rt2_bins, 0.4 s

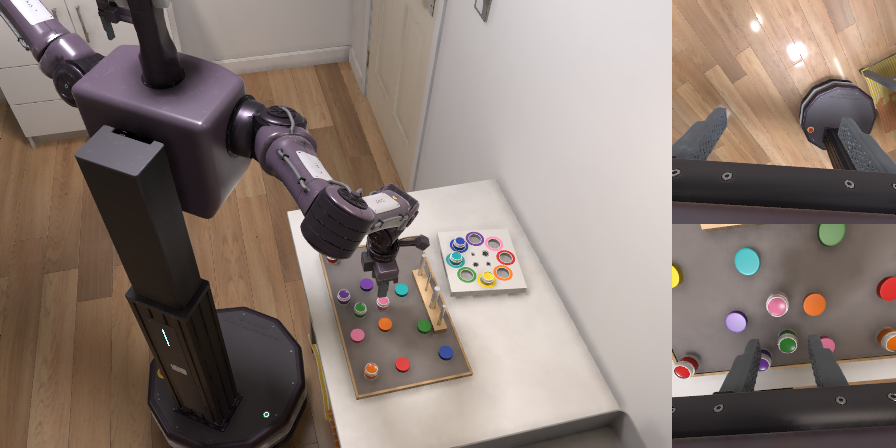R 88 -454 130, 0 -1 -100, -83 -56 1, 46. L 436 422 342, 0 0 -100, 0 -100 0, 110. Base. Camera -688 -643 1302, 59 23 -77, 38 -92 2

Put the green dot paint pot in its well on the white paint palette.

0 109 152 88 128 128 128 149 128 128 128 128 128 128 0 128 128 128
